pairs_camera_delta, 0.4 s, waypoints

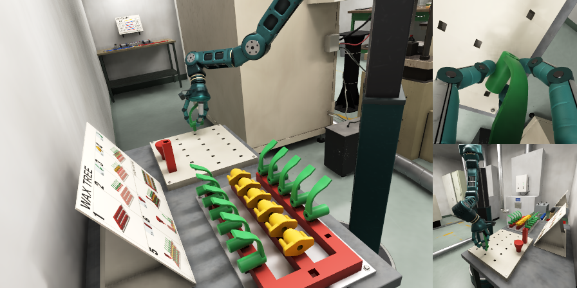R -83 -96 1197, -9 91 41, -34 -42 84, 35, tips 0 -23 154, 23 13 155, -24 14 154. Base. Camera 1369, -13 -89 -44

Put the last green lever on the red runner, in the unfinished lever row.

position x=+39 y=+39 z=-156 rotation rx=+2.7 ry=+2.1 rz=-6.6 grip=-15 thumb thumb_x=+0 thumb_y=+16 thumb_z=-7 index index_x=-7 index_y=-4 index_z=-2 middle middle_x=+6 middle_y=-3 middle_z=-1 | base forward=+0 left=+0 turn_left=+0.0
